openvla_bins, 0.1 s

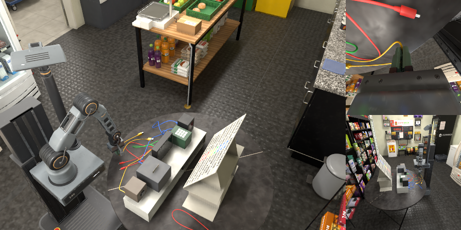R -362 240 1845, -1 70 72, -74 48 -48, 3. Base. Camera 1535, 1 -70 -72

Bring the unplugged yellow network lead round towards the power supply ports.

129 129 128 128 128 128 0 128 128 128
